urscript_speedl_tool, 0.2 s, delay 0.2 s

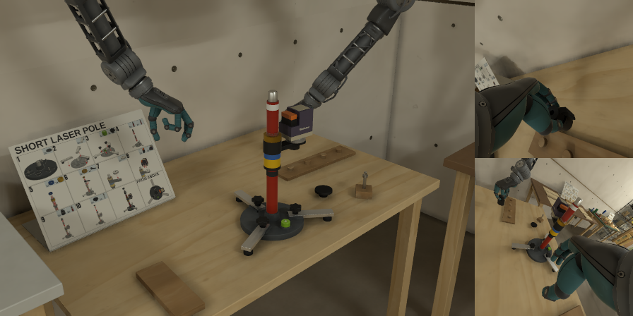R -187 512 1238, 0 100 0, 100 0 1, 57, tips 15 11 124, 24 82 125, 7 83 125, -10 40 66. L 185 699 1679, 0 100 0, 98 0 -22, 23, tips 15 -28 124, 24 -65 125, 6 -66 125, -10 -43 56. Base. Camera 805, -1 42 91, 100 2 0

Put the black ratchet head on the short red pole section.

speedl(in_tool([0.000, 0.000, 0.000, 0.00, 0.00, 0.00]), a=5) # right
rq_move(105) # right
set_thumb([0.000, 0.000, 0.000]) # right
set_index([0.000, 0.000, 0.000]) # right
set_middle([0.000, 0.000, 0.000]) # right
set_ring([0.000, 0.000, 0.000]) # right
speedl(in_tool([-0.111, -0.011, -0.138, 0.00, 0.00, 0.12]), a=5) # left
rq_move(233) # left
set_thumb([0.000, 0.000, 0.000]) # left
set_index([0.000, 0.000, 0.000]) # left
set_middle([0.000, 0.000, 0.000]) # left
set_ring([0.000, 0.000, 0.000]) # left
set_base([0.000, 0.000, 0.00])
